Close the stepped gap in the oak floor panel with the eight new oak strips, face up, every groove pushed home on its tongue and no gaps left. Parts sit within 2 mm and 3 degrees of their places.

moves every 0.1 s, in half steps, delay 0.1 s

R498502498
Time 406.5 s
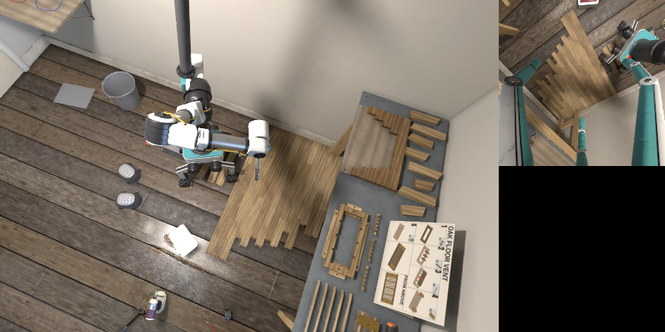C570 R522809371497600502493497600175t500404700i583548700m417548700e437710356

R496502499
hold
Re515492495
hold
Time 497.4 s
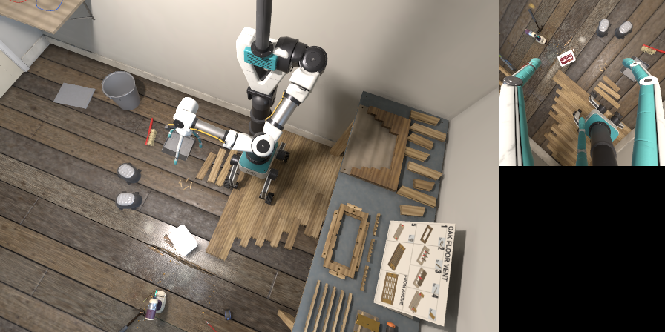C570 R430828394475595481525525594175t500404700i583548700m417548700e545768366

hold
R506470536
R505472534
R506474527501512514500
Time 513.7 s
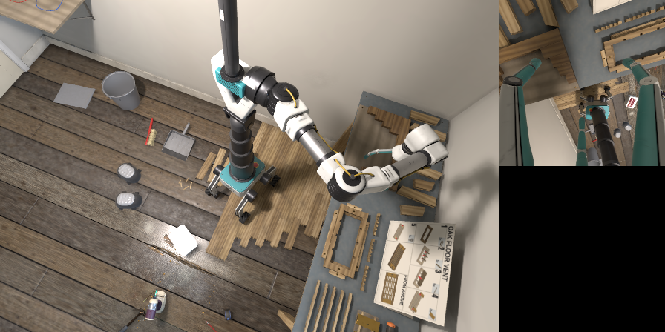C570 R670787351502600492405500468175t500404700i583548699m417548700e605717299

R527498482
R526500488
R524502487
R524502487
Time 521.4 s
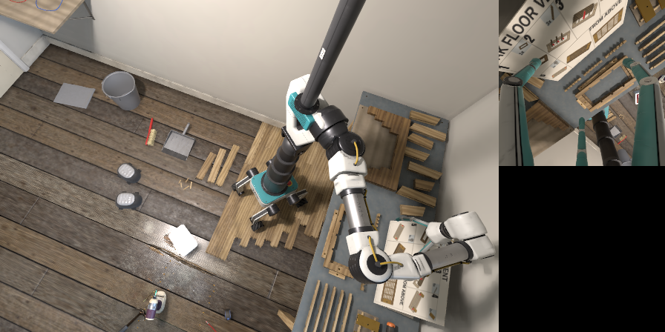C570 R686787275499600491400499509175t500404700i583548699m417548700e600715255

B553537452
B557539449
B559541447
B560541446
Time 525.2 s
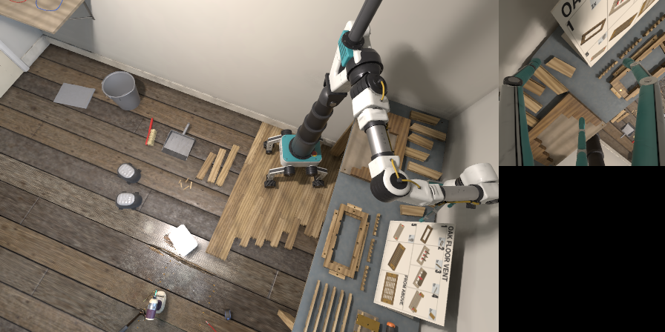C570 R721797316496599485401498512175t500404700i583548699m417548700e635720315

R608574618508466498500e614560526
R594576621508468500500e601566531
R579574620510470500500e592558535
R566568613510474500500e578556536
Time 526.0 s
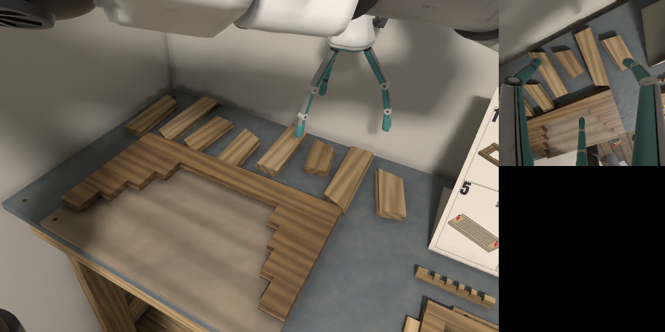C540 R546603408505600497509496400175t500404700i583548699m417548700e563525323

R474516511
R488506502501498502500
hold
hold
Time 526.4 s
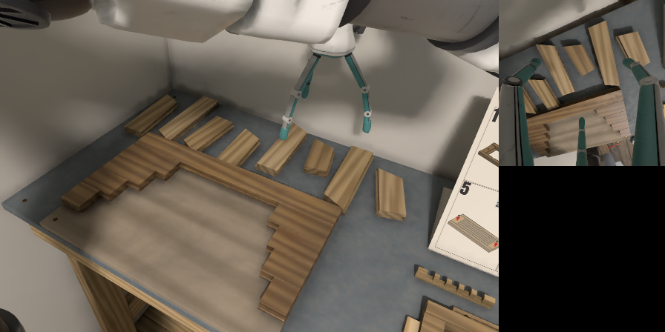C540 R540607411503600497513497401175t500404700i583548699m417548700e561528327

hold
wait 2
R497502497
R494502496
R492504496
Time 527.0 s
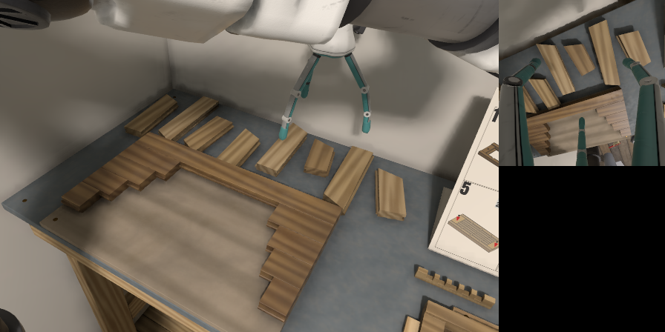C540 R540607411503600498513497401175t500404700i583548699m417548700e561528326

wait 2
R497500499
hold
Rt500502500i499499500m501499500
R502510506t500507500i494496500m506496500
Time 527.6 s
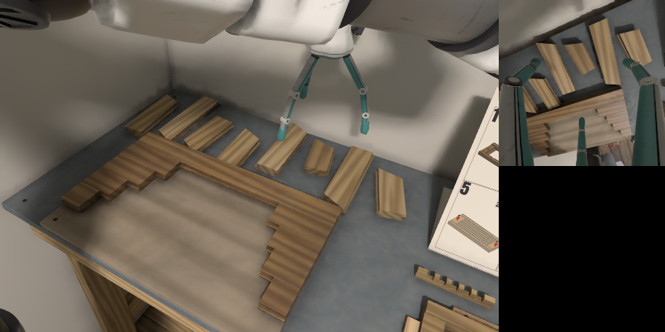C540 R539607411503600498513497401175t500404700i583548700m417548700e561528326

R508522516t500512500i490494500m510494500
R516540532t500512500i490495500m510495500
R523554545t500511500i490495500m510495500
R525560544t500511500i490495500m510495500
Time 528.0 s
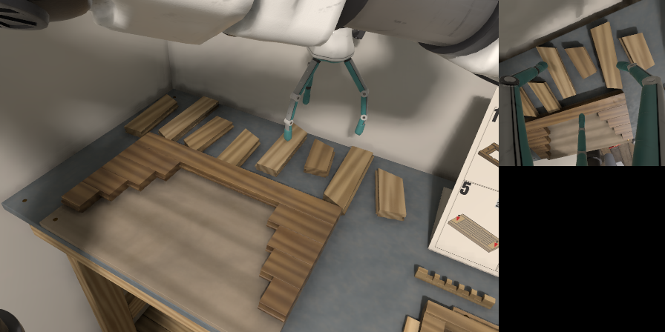C540 R541611414502600497513497401152t500419700i571541700m429541700e560530328

R521562535t500511500i490494500m509494500
R514550521t500511500i490494500m509494500
R505540509t500511500i490494500m510494500
R501522502t500511500i490494500m510495500
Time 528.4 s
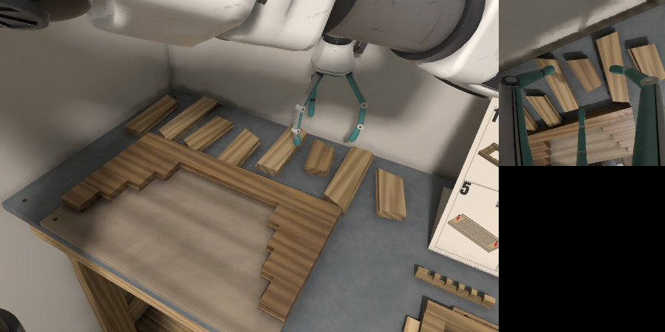C540 R545621420502600497513497401121t500434700i558534700m441534700e555534334

Rt500511500i490494500m510495500
Rt500510500i491495500m510494500
R499502498t500508499i490494499m510494499
Rt500501500i499500500m500499500
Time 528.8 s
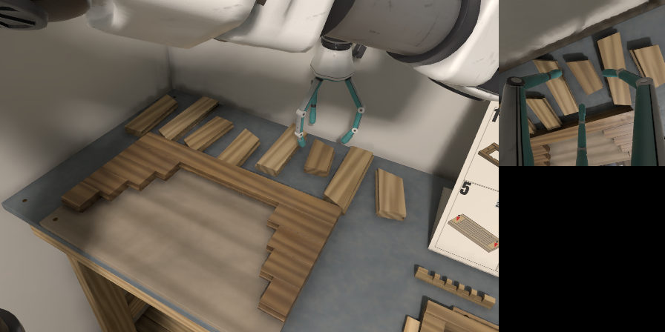C540 R545623420503600498513497401091t500448700i545526700m455526700e555535334

Rt500501500i501500500m499500500
R500518500t500499500i502501500m499501500
R500538500m501500500
R500558500
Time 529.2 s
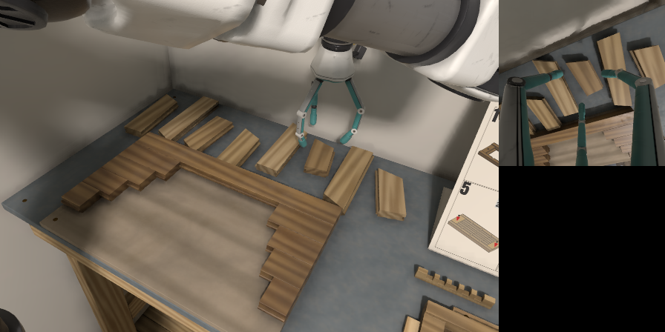C540 R545624420503600498513497401089t500449699i544525699m456525699e555536334

R498562501
R499556498t500501500
R499544496
R499532496
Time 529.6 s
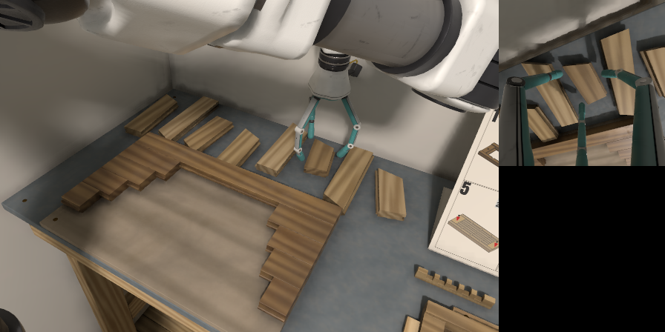C540 R545634420503600497513497401089t500449699i544525699m456525699e552540336

R497522497
R497516497
hold
hold
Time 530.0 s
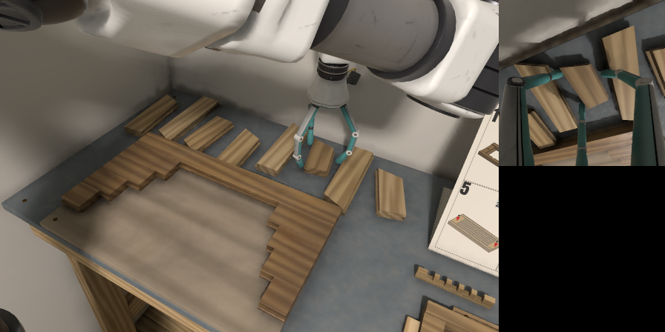C540 R545638420503600497513497401088t500450699i544525699m456525699e552541336

hold
hold
Ri501501501
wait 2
Rt500512500i492495500m511494500
Ri485492500
Rm508495500
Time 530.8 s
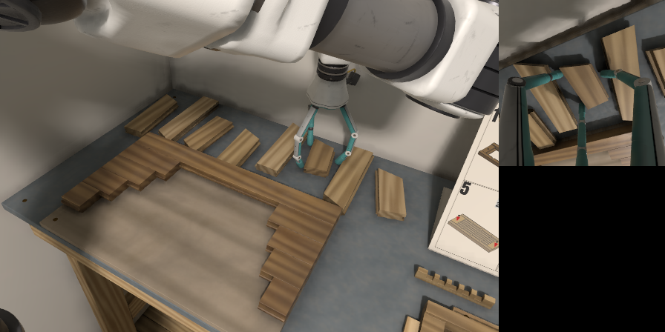C540 R545638420503600497513497401082t500454699i541524700m459524700e552541336

Rt500505500m506497500
Rt500508500m509497499
Rt500509500m511498499
Rt500509500m512499499
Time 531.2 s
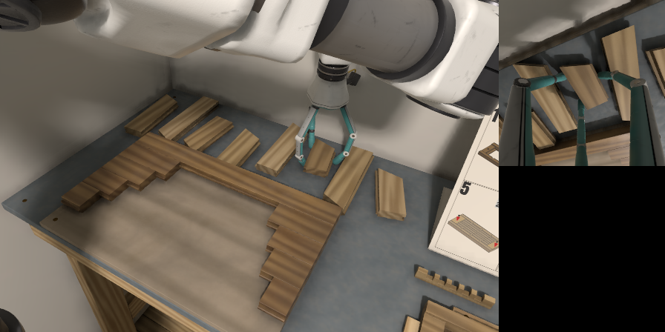C540 R545638420503600498513497401068t500461700i537522701m465518700e552541336

Rt500507499m511501499
Rt500504499m509503499
hold
hold
